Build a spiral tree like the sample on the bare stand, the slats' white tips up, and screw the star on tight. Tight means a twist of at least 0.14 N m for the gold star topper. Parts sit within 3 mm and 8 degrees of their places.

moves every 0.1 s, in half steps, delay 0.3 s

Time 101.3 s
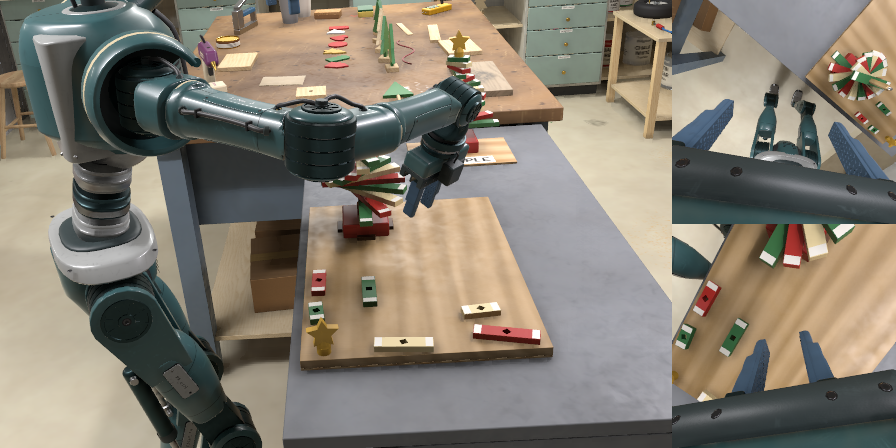C528 R528644527476594523568500574036e491583459 L468574620500600501545500411110e418551666

R550540411491476484500
R551540412491474484500
R551540412491474484500e499502498
R552540414493474483500
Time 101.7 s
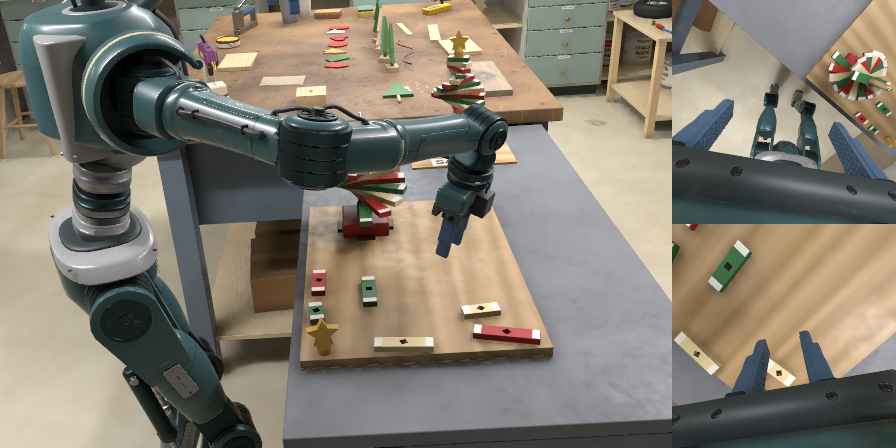C528 R540654505484598510551500586036e489585457 L468574620500600501545500411110e418551666

R550536417495476483500
R539530432494480485500
R529520454495486489500
R514512477
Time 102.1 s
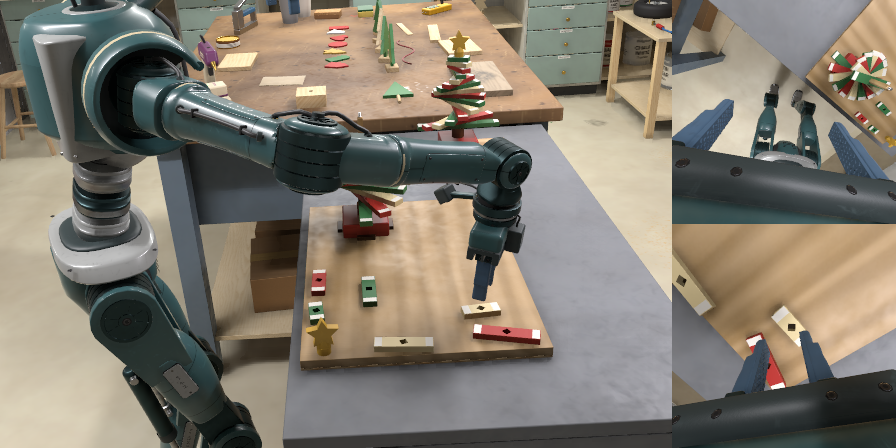C528 R551663486494600502533500594036e488586456 L468574620500600501545500411110e418550666

R506504493499498498500
hold
hold
R499520498500498500500
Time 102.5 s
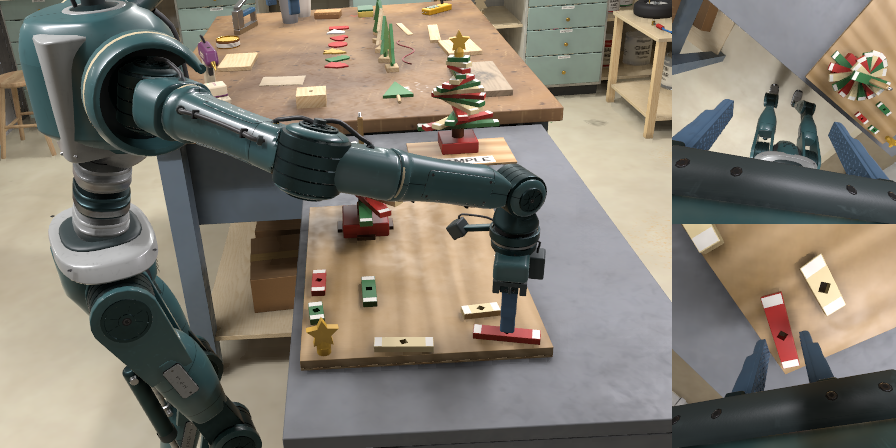C528 R556667477500600500525500597036e488587456 L468574620500600501545500411110e418550666

R501538497
R501532497500498500500
R500514500502498499480
R500506500
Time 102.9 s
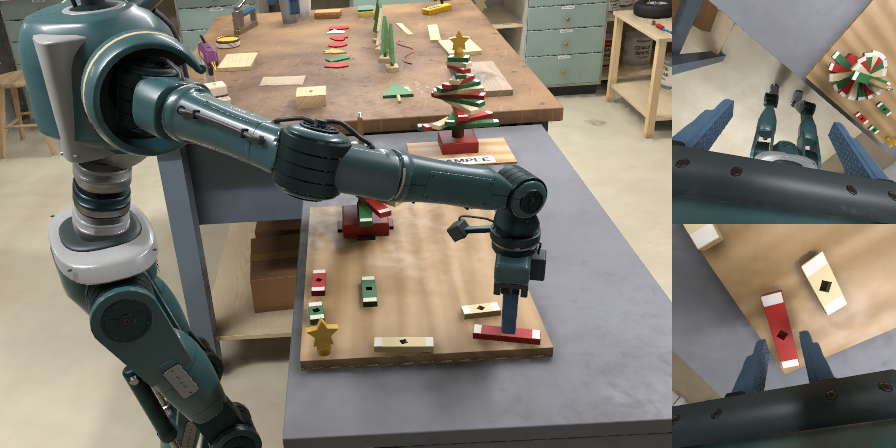C528 R556670477500600500523501597036e489589458 L468574620500600501545500411110e418550666

R500502500500500500500
hold
hold
R498478501
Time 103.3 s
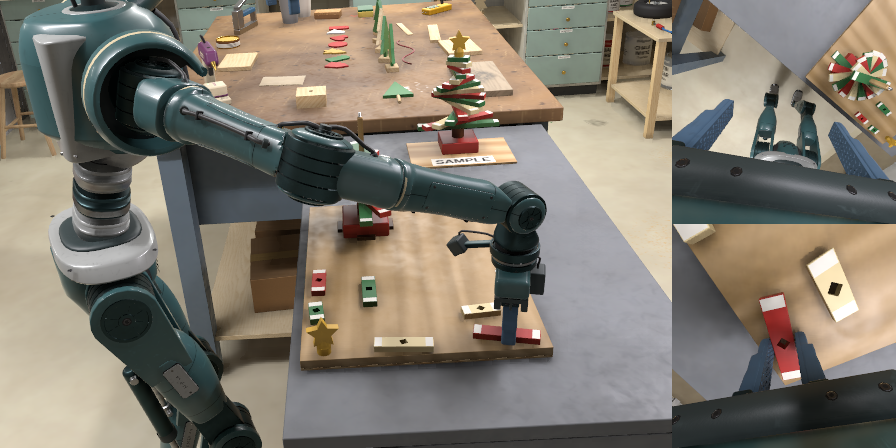C528 R556673477500600500522500597024e489590458 L468574620500600501545500411110e418550666

R496452506500502500490
R483438528500506500500
R469440551500508500500
R458444567498512501500
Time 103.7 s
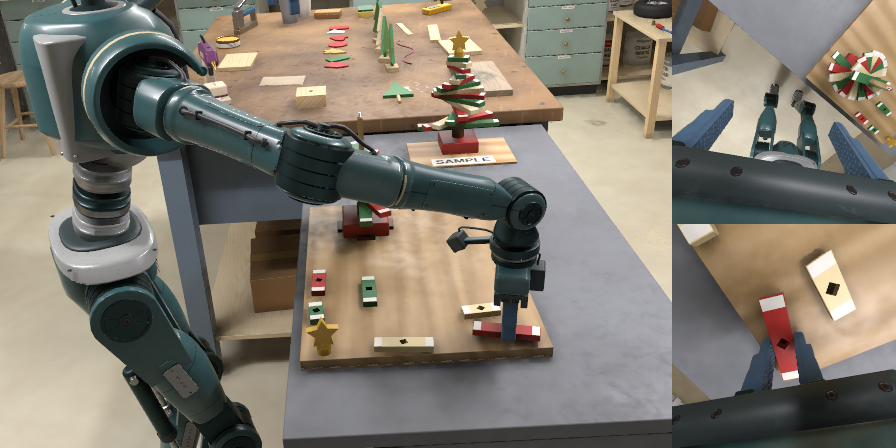C528 R556670477500600500523500597024e489589457 L469574620500600501545500411110e418550666

R453448575499514503500
R451452580501514502500
R453452580501514502500
R453452580500514500500e509484507
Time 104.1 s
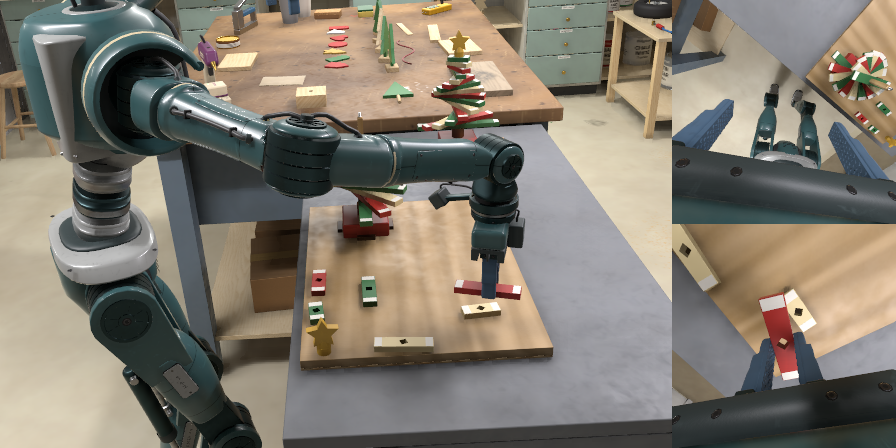C528 R548656491500600499531500595023e485584453 L468574620500600501545500411110e418550666

R451452580500514500500
R451452580501514502500
R453452580501512502500
R454452579501512502500
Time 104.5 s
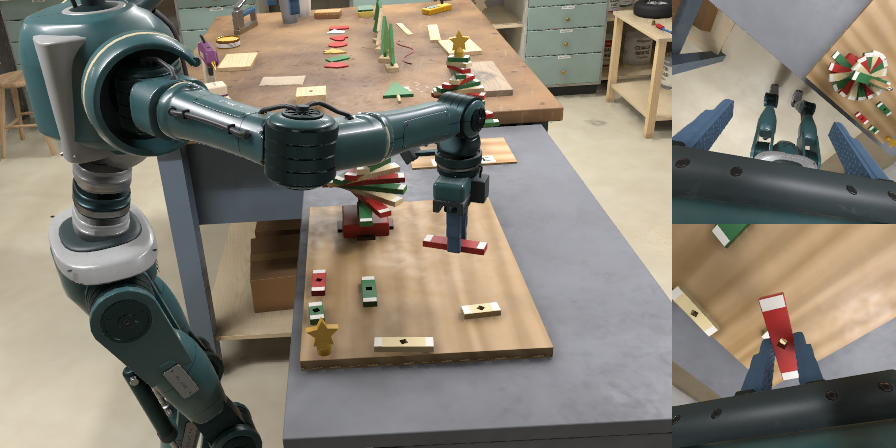C528 R539647506501600500540500592023e486582453 L468574620500600501545500411110e418551666

R453452580498514501500
R453452580498514501500
R453452580500514500500e530480546
R453452580500514500500e530474553
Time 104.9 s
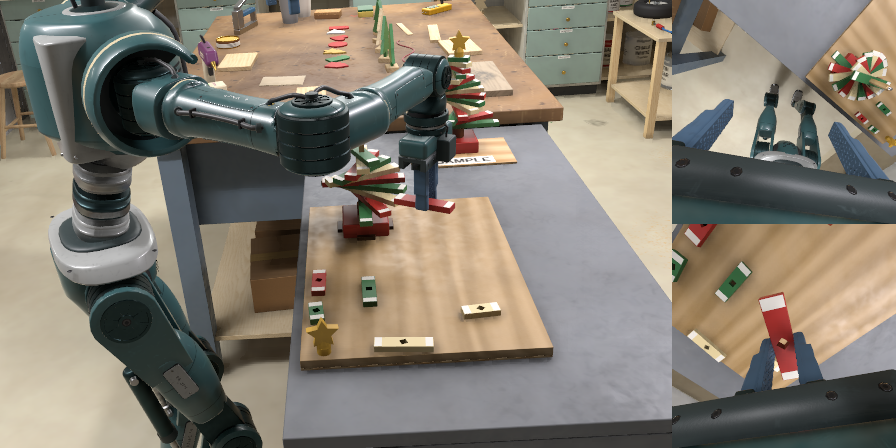C528 R527635526500600500550500587023e491579460 L468574620500600501545500411110e418551666

R453452580500514500500
R453452580501514502500
R453450580501514502500
R454454577500514500500
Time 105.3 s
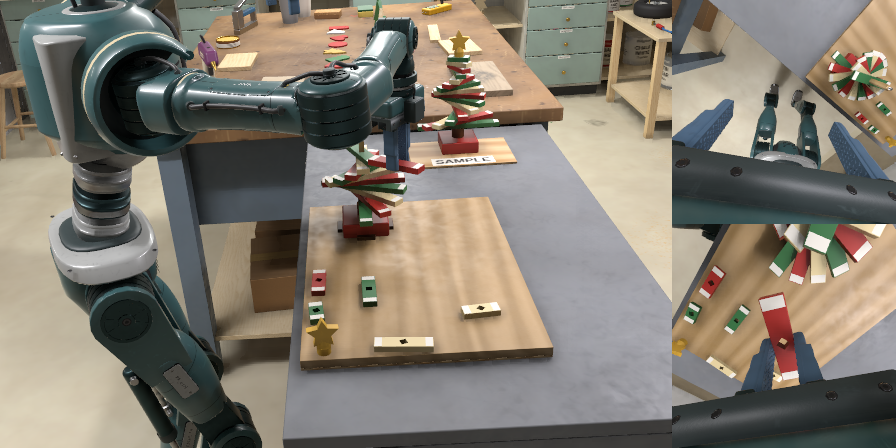C528 R518626541501600499558500582023e496575467 L468574620500600501545501411110e418551666

R455454576500514500500
R464464560500510500500
R476474542502506499500
R487486522500504500500
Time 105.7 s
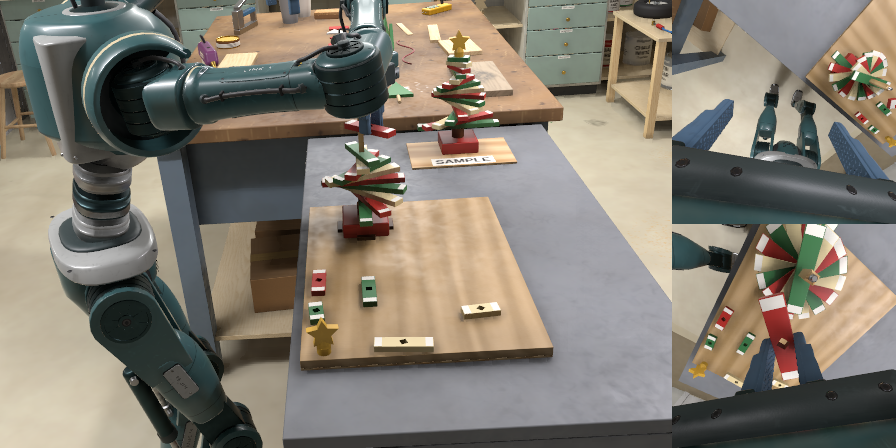C528 R508615558500600500566500575023e502570482 L468574620500600501545501411110e418551666

hold
hold
hold
hold
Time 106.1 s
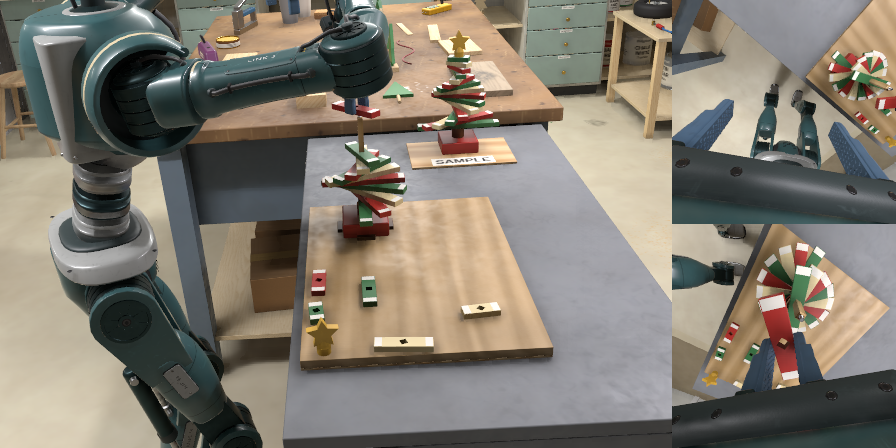C528 R503610566500600499570500572023e504567492 L468574620500600501545500411110e418551666

hold
hold
R502502499
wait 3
R503500518
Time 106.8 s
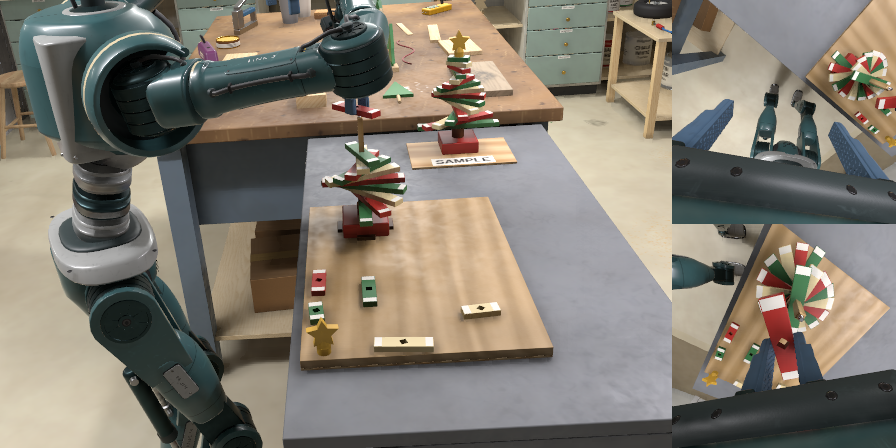C528 R503610566500600499570500572023e504567492 L468574620500600501545500411110e418551666

R508504536
R508510536
R505516524e502498521
R502520510502500499500
R501524502
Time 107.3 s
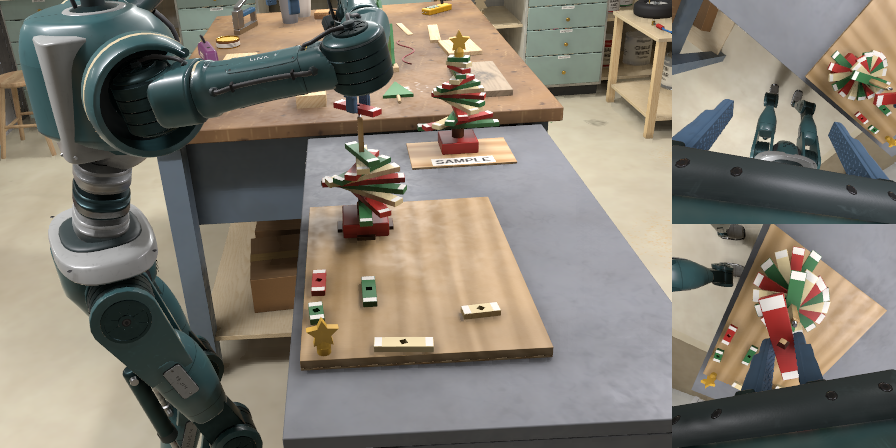C528 R504611570500600499570501572023e504567495 L468574620500600501545500411110e418551666

R500530500
R500536500
R500552500
R500566500
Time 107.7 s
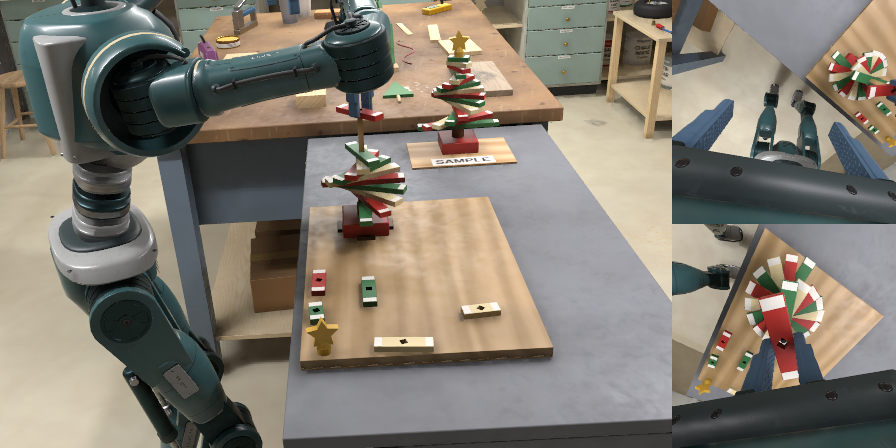C528 R505615573500600500569500572023e505568498 L468574620500600501545500411110e418551666

R502560499
R500542500
R500524500
R500512500500500500515
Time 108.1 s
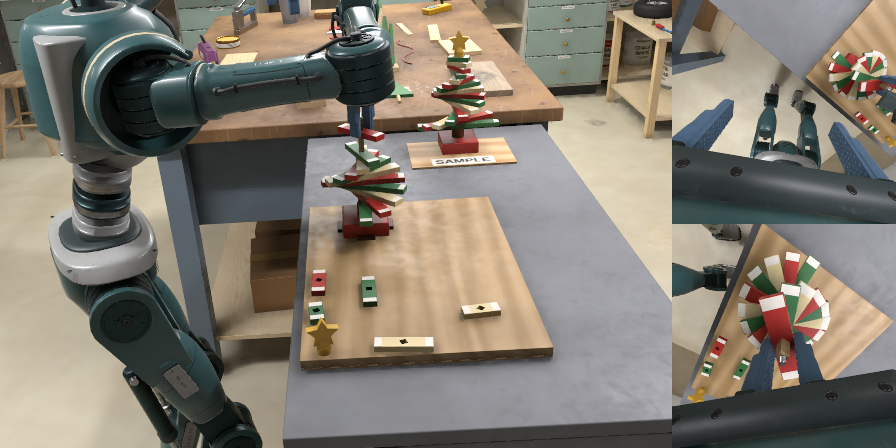C528 R505628573500600500569500572023e505574497 L468574620500600501545500411110e418551666

R500502500500500500513
hold
hold
hold
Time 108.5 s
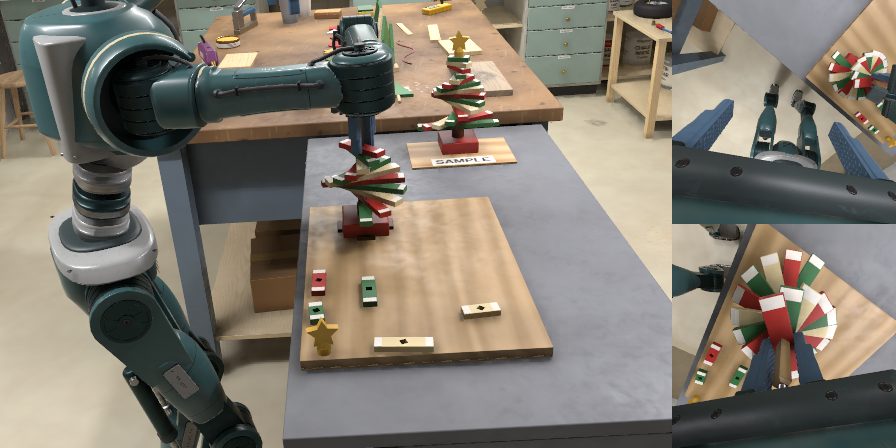C528 R505632573500600500569500572026e505576497 L468574620500600501545500411110e418551666

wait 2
R501476497
R507454491501498502500
R524454469503492503500
R543468446505488507500
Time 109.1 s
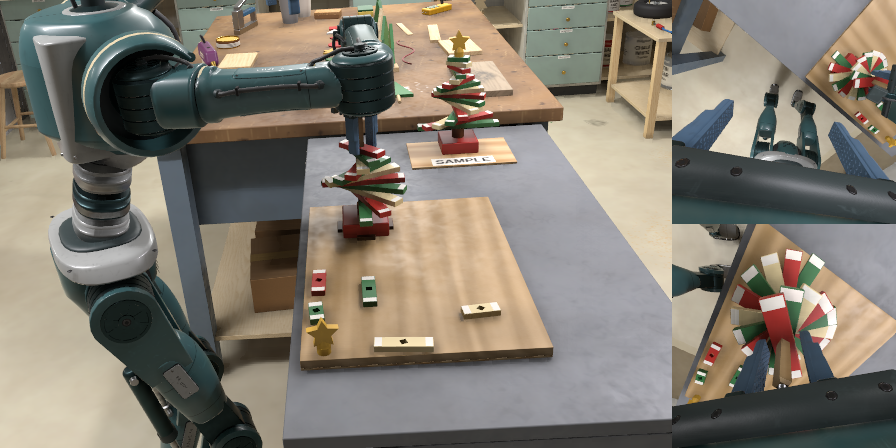C528 R505632573500600500569500572036e505576497 L468574620500600501545500411110e418551666

R552488427507484508500
R550504417508482510500
R540518413506480510500e475510424
R531524412506480510500
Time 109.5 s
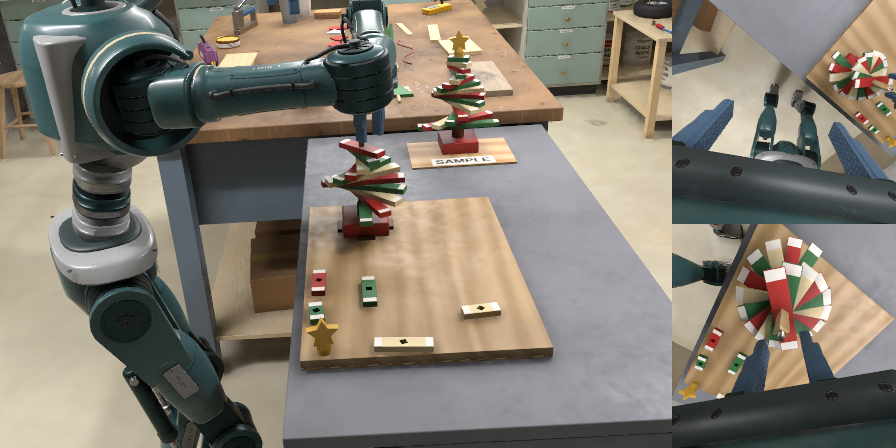C528 R510623566498600502566500575036e504573490 L468574620500600500545500411110e418551666

R522530411506482510500
R514538408506482510500
R508544408506480510500
R502546410504480509500
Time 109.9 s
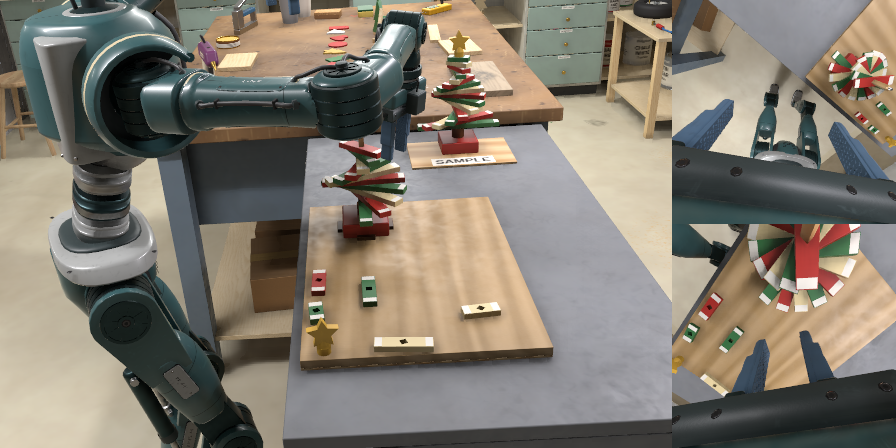C528 R520627545489599507553500585036e497577469 L468574620500600500545500411110e418551666

R497546413504482509500
R495548413504484509500
R494550412504484509500
R492552412505482511500
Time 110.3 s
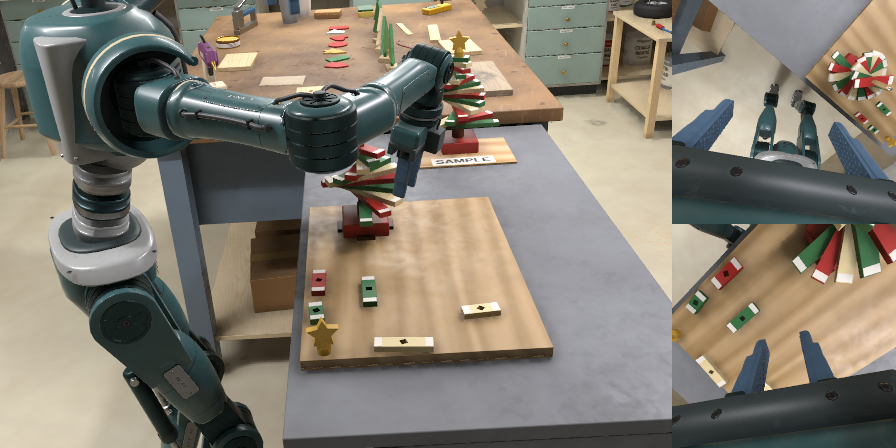C528 R521635528481598509542500591036e491581459 L468574620500600500545500411110e418551666

R492552412503482512500
R494550412502482510500
R494548412502482510500
R494550412502482510500
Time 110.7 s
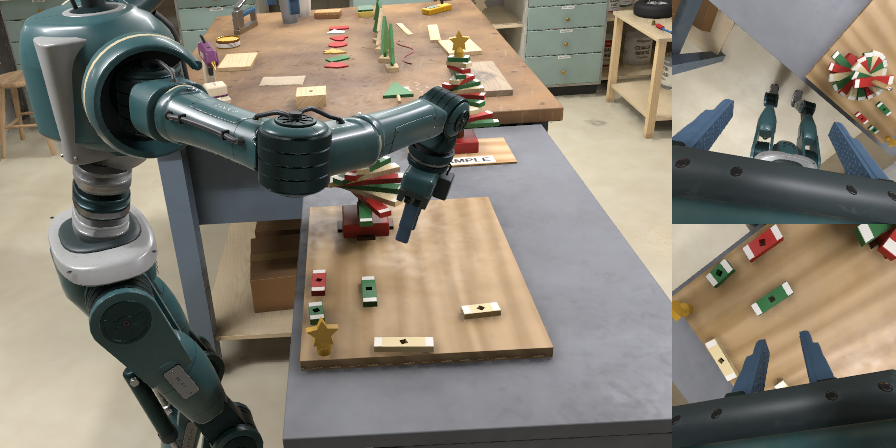C528 R520648506471595509528500596036e482584449 L468574620500600500545500411110e418551666

R494550412502484510500e490500491
R496546415501484508500
R496536432500486506500
R496528452500490506500
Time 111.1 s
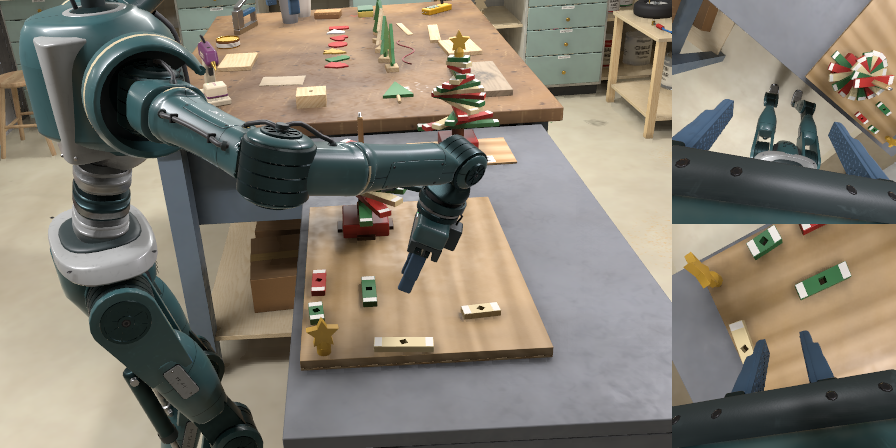C528 R518659487463593506515500599036e478584445 L468574620500600500545500411110e418551666

R499514477
R499504492
hold
hold
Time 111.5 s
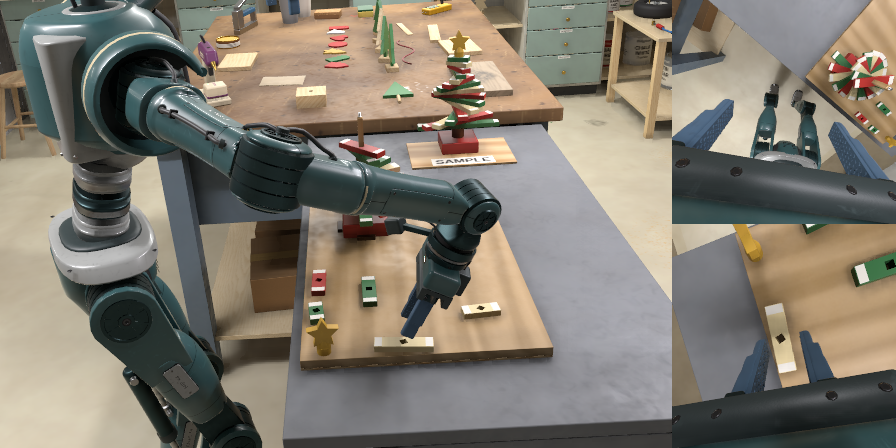C528 R518666473458590503506500600036e477585445 L468574620500600501545500411110e418551666

hold
hold
R499520503
R497538503
R498532501500502500500
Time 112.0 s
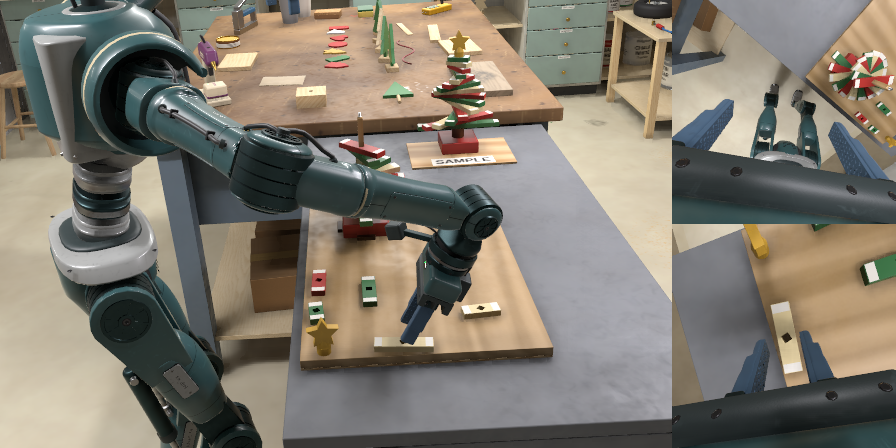C528 R517666473458591503506500600036e477585445 L468574620500600501545500411110e418551666

R500514500500502500480
R501506502
hold
R500502500
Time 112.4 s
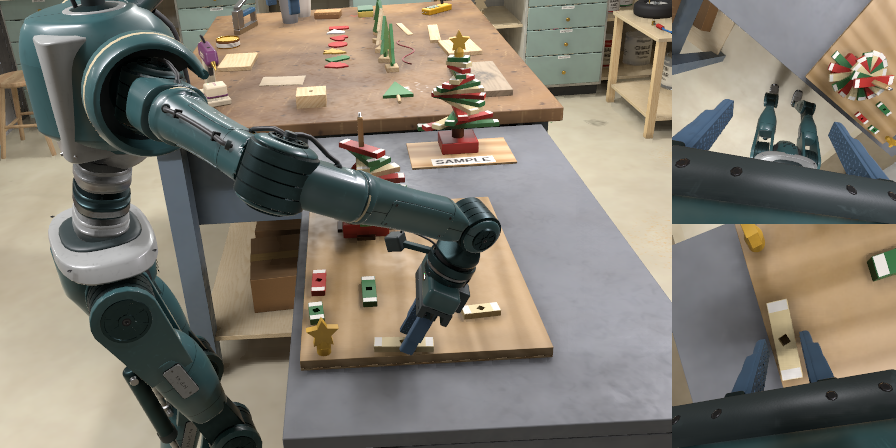C528 R517672473458591503507500600036e479587446 L469574620500600501545500411110e418551666

hold
hold
hold
R499500498500500500490
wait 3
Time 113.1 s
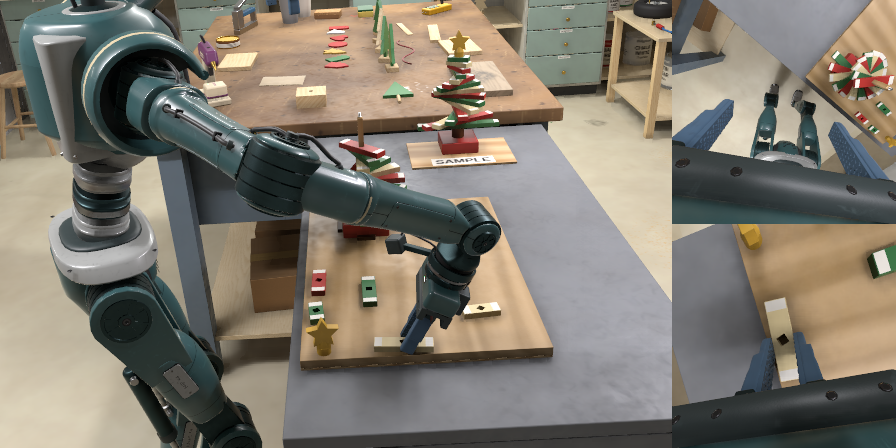C528 R517672474458591503507500600023e479587447 L468574620500600501545500411110e418551666

R501476502
R499452509
R496438532500502500500
R494436559500506500500
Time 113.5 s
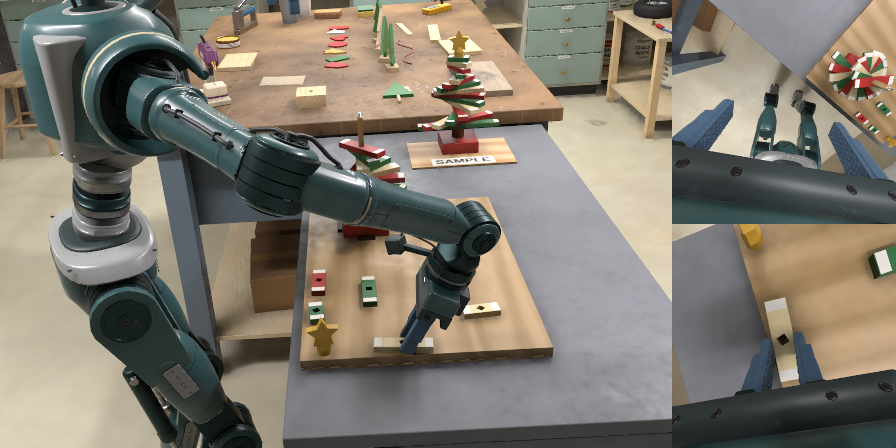C528 R517672473457590503507500600023e479587446 L468574620500600501545500411110e418551666

R490440577500506500500
R490444588500508500500
R488444593499508503500
R487446591501508502500
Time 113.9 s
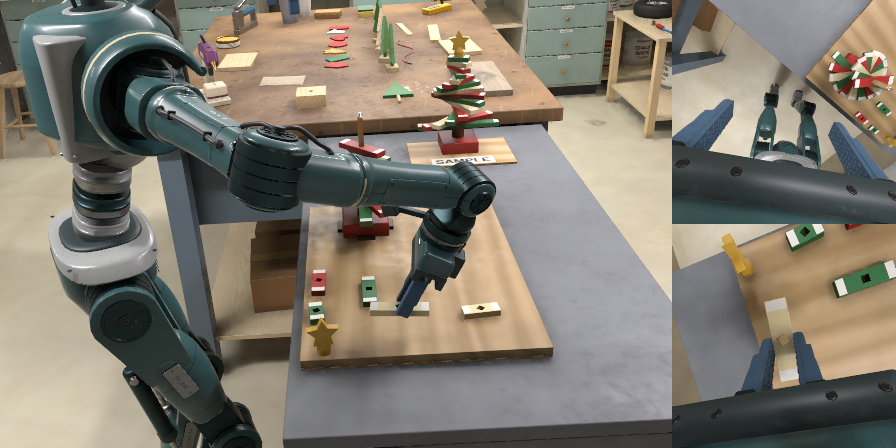C528 R516659482458591504510500600023e477584445 L468574620500600501545500411110e418551666

R489446591500510500500e527492524
R489446591500510500500e531486528
R489446591501508502500
R489448591501508502500
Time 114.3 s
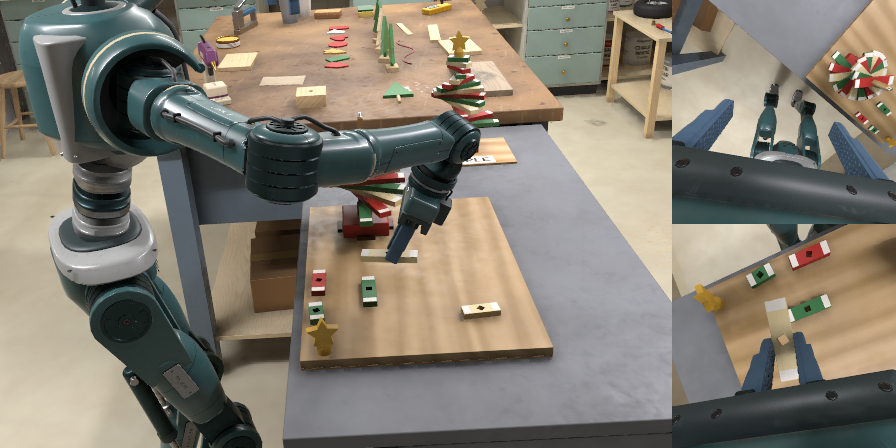C528 R514647502459591507516500599023e481584448 L468574620500600501545500411110e418551666

R489448591500510500500
R489446591500510500500
R489446591500508500500
R489446591500508500500
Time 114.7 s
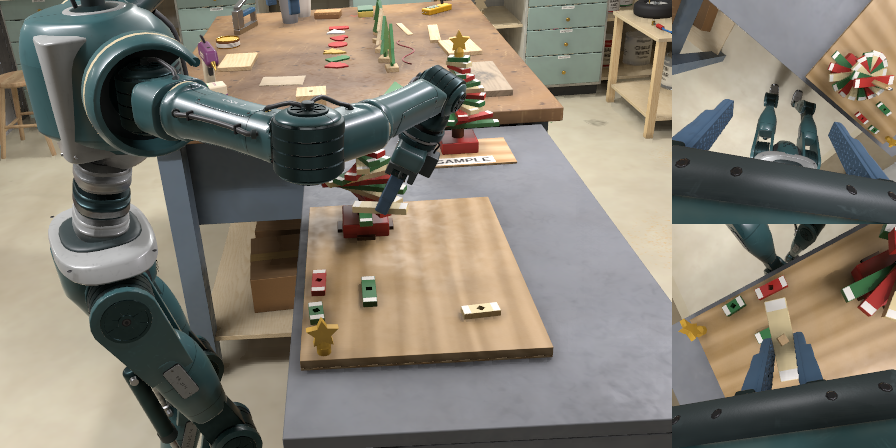C528 R511634524459591510524501597023e490581458 L468574620500600501545500411110e418551666

R489446591500508500500
R491446590502508499500e529472561
R491448590502510499500
R489450584500510500500
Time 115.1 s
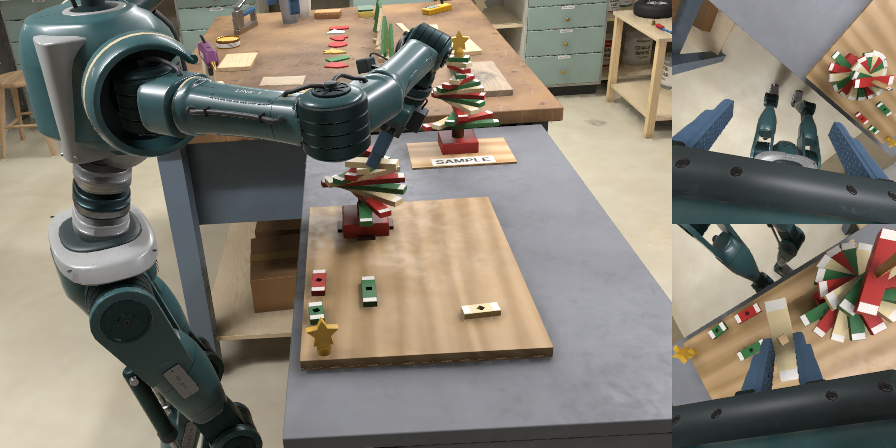C528 R509623542460591512529501596023e496579467 L468574620500600501545501411110e418551666

R492458570500506500500
R494472550502504499500
R497486525
hold
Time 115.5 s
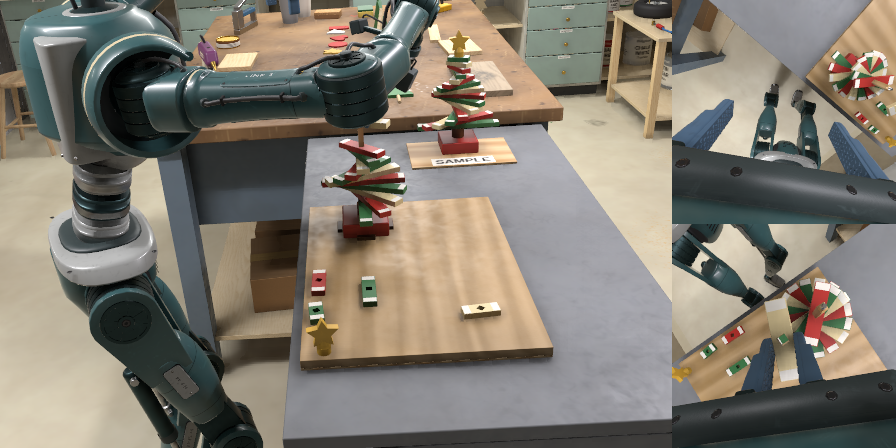C528 R507612561460591514535501594023e502574481 L468574620500600501545500411110e418551666

hold
R500500500
R500500504
R498502520
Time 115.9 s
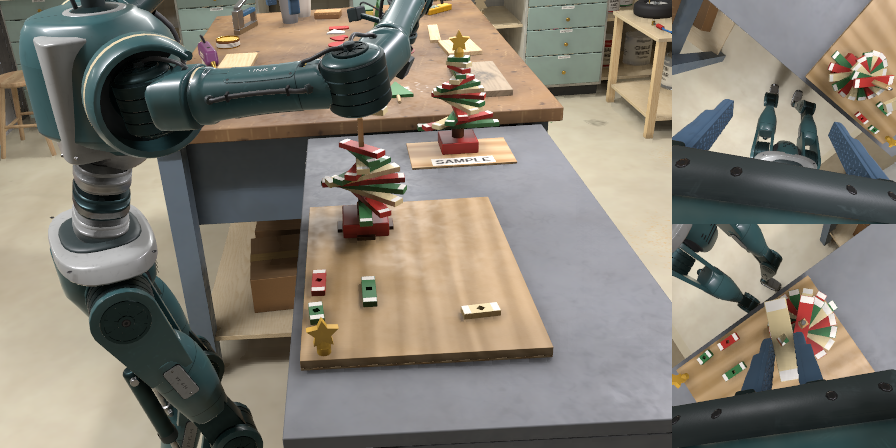C528 R506609565461591516537500593023e503572486 L468574620500600501545500411110e418551666

R496504534
R495510536
R497514529500498500500
R498518516
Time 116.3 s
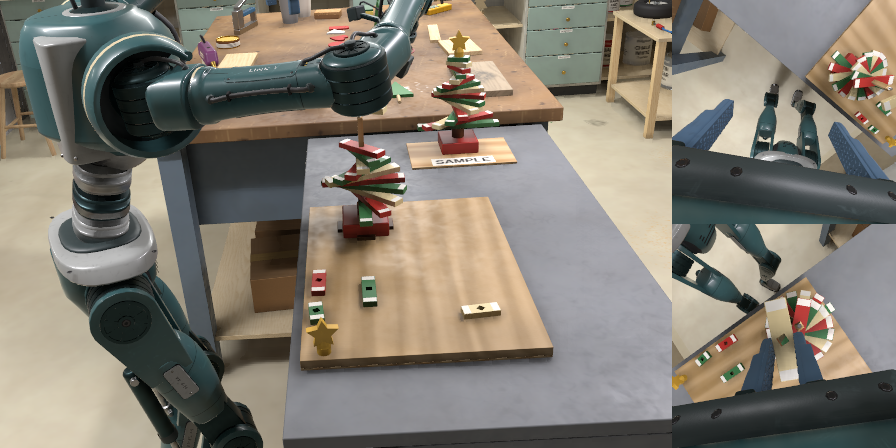C528 R506610569461591516536500593023e504572490 L468574620500600501545500411110e418551666

R500522504500500500500
R499526498
R499530498
R500546500
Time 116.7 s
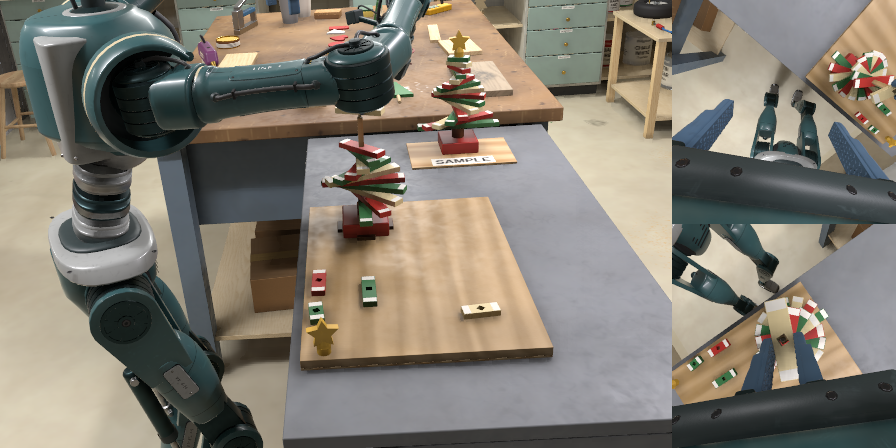C528 R505613573461591515536500593023e505573494 L468574620500600501545500411110e418551666

R501558502
R502554499
R500538500
R500522500
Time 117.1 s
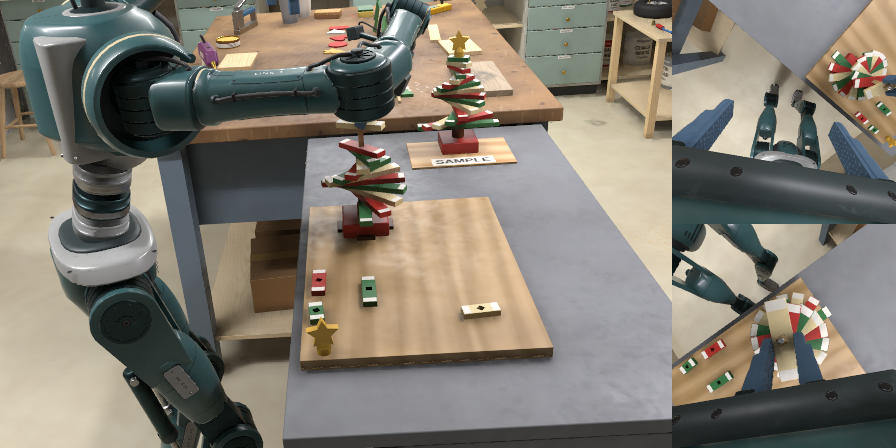C528 R505623573460591515536500593023e505578493 L468574620500600501545500411110e418551666

R500510500500500500514
R500502500500500500513
hold
R500498500
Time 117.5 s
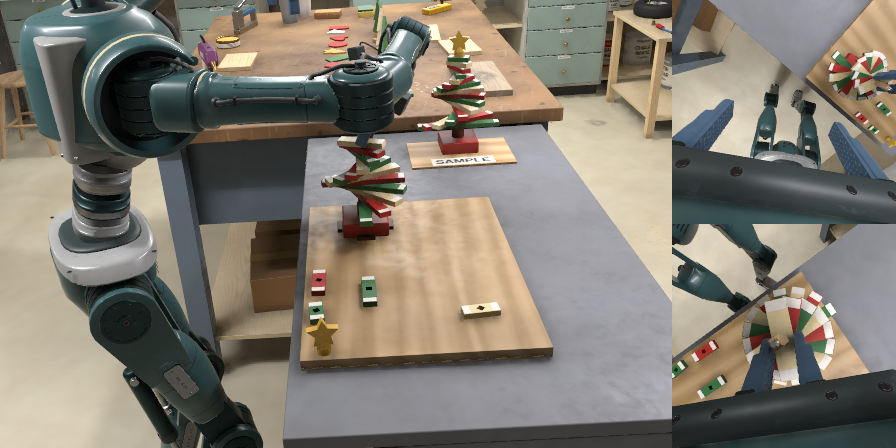C528 R505629573460591515536500593024e505580492 L468574620500600501545500411110e418551666

hold
hold
hold
hold
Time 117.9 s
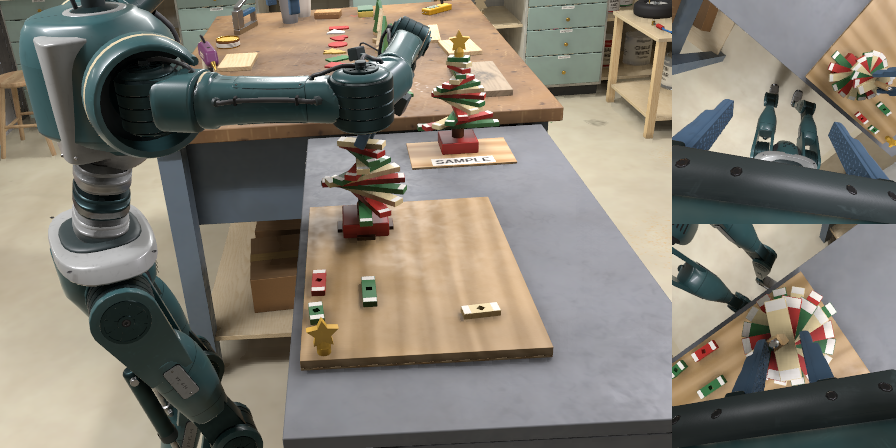C528 R505628573461591515536500593036e505580492 L468574620500600501545500411110e418551666

hold
R511476495500502500500e499482498
R523456488500504500500
R540458471501514502500
R552474453502526504500
R545500441502534506500
R526524437502536506500
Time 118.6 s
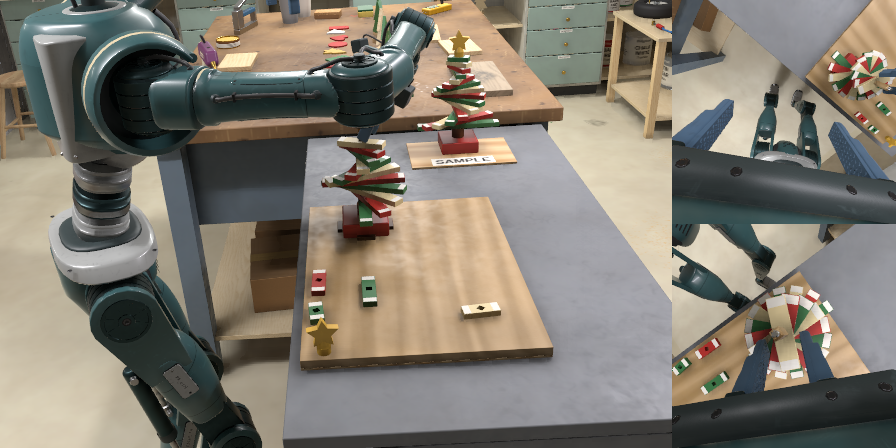C528 R508622571461591516538500592036e504577490 L468574620500600501545500411110e418551666

R509540436504538505500
R497548434503538503500
R488556434503538503500
R484558433504538505500
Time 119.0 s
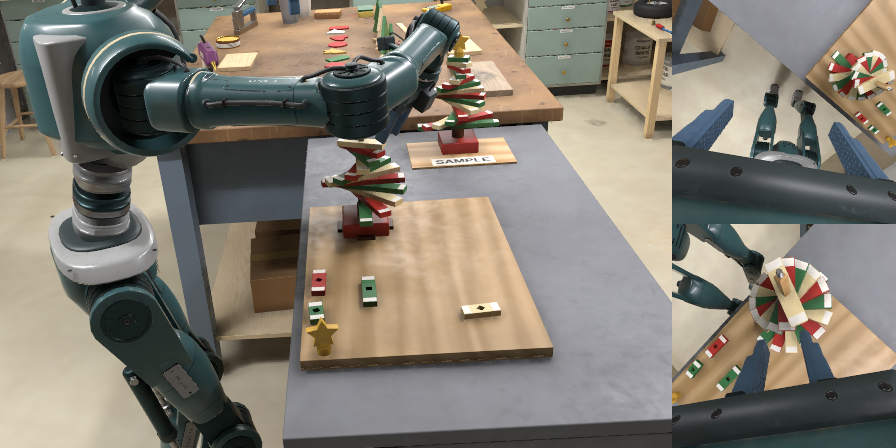C528 R516623560462589526557500582036e502578480 L469574620500600500545500411110e418551666

R481560432504536505500
R478562431503536503500
R479562433503538503500
R479562433505538502500
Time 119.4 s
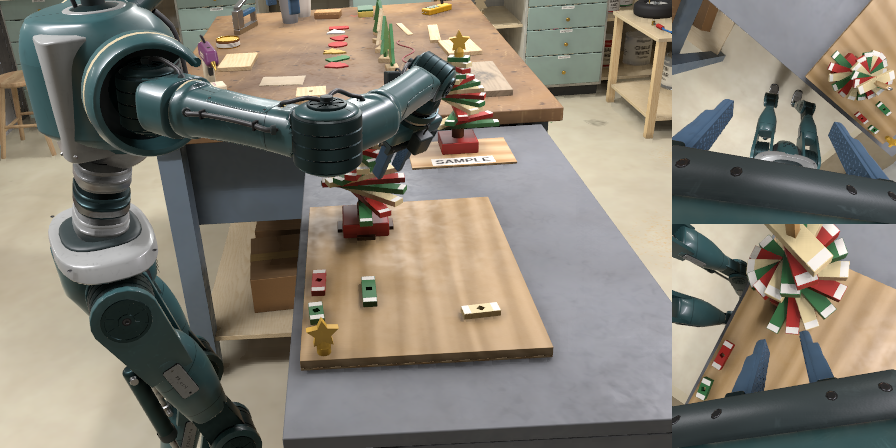C528 R514636544470587540580500559036e489583456 L468574620500600500545500411110e418551666

R478562431505536502500
R480562430505536502500
R481560432505538502500
R482560434504536500500
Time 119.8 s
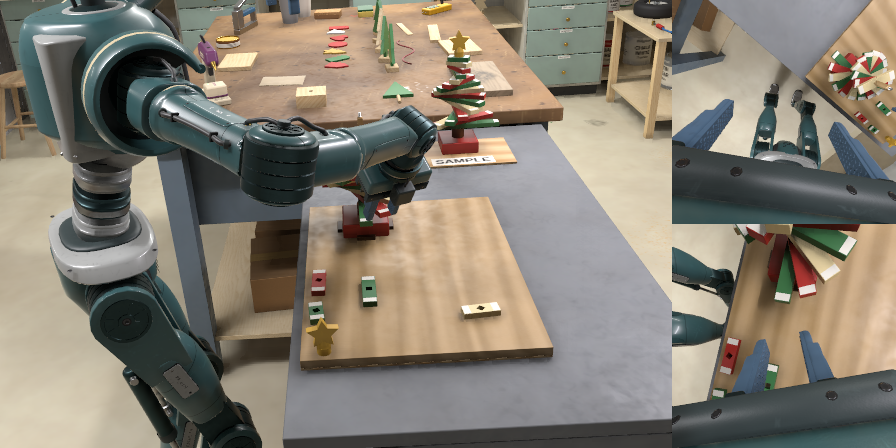C528 R509650529482585550594500535036e474583442 L468574620500600500545500411110e418551666

R484548446504528500500
R491534461503520501500
R496518480500512500500
hold
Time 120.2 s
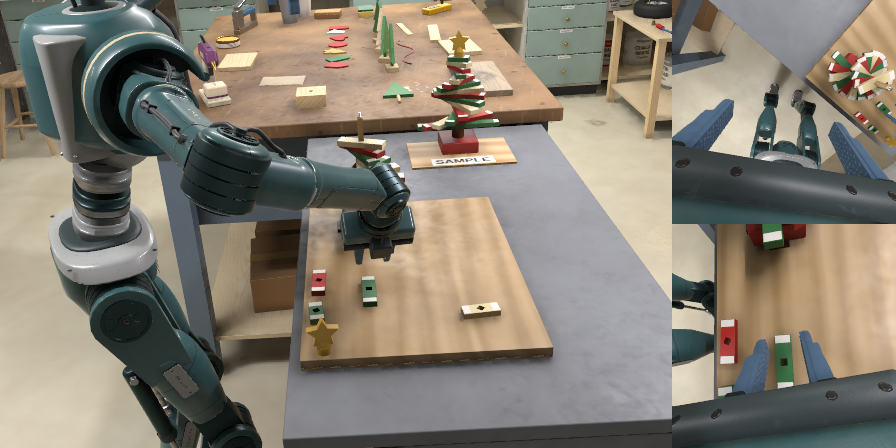C528 R505662514495583556600500509036e462580435 L468574620500600500545500411110e418551666

hold
R500500500
R500504500
R500520500500498500500
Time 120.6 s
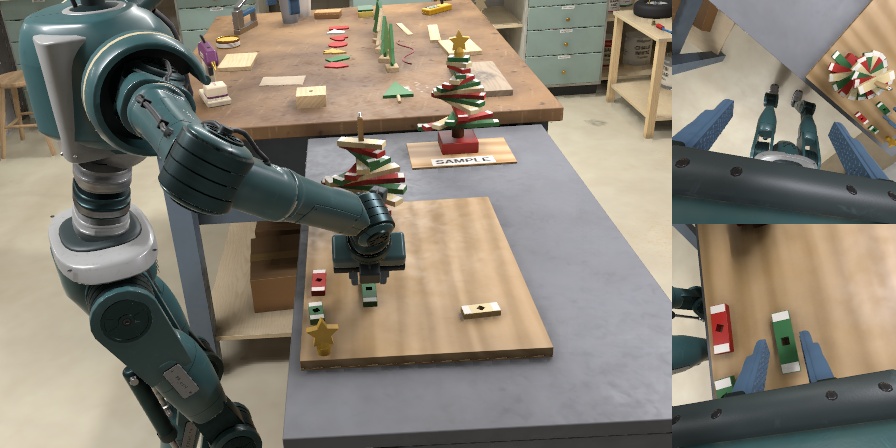C528 R504666511499582557600500502036e461579434 L468574620500600501545500411110e418551666

R498536501
R498530501
R500514500500500500480
R500504500
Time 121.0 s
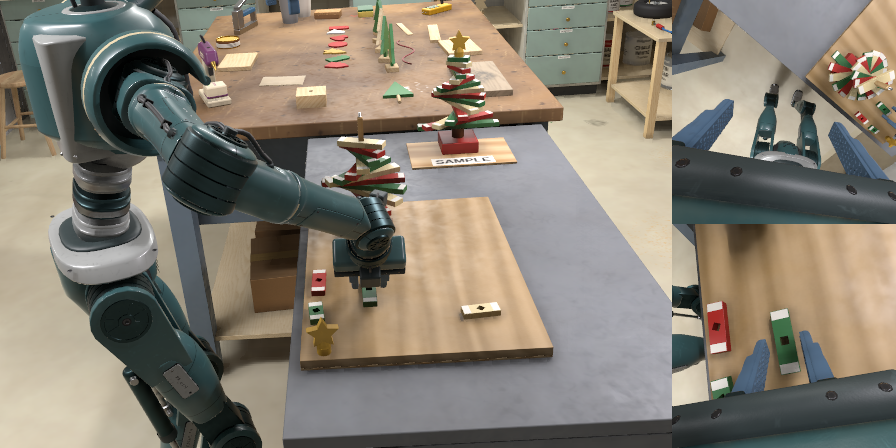C528 R504669511499582557600500503036e462579435 L468574620500600501545500411110e418551666

R500504500
hold
hold
hold
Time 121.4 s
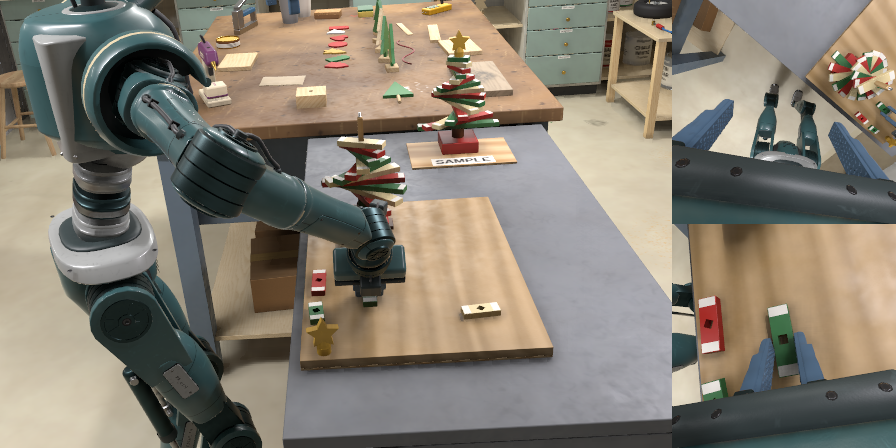C528 R504672511498582557600500503024e464581436 L468574620500600501545500411110e418551666

hold
R500478500500500500490
R502452504500504500500
R506440521500514500500
R513442538500526500500e488496492
R517450547500532500500e498502496
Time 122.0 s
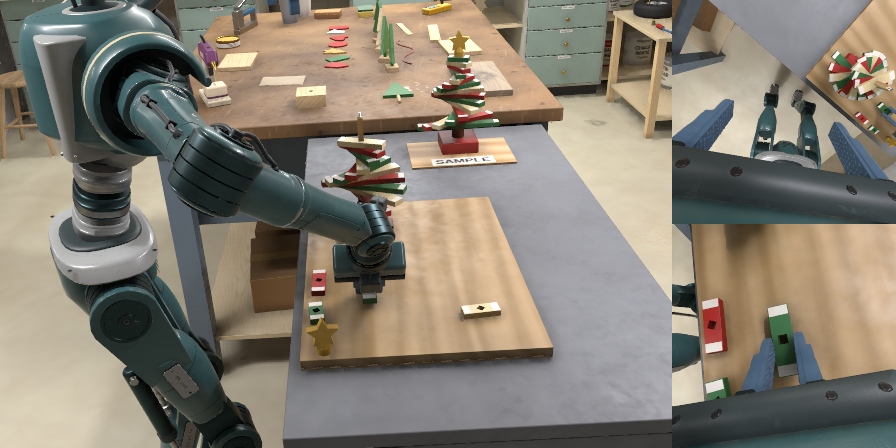C528 R504667511499582557600500501023e461579435 L469574620500600501545500411110e418551666

R518456551500536500500e508504503
R518458551500538500500e516506507
R518458551500538500500
R518460551500538500500
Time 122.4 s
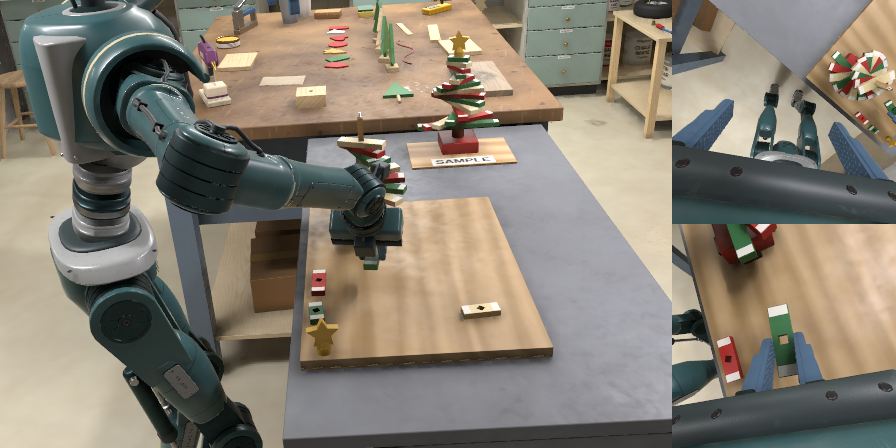C528 R508655521512582556598500479023e461579434 L468574620500600501545500411110e418551666

R517460552500538500500
R513460549500538500500
R512458545500538500500
R507456545500538500500
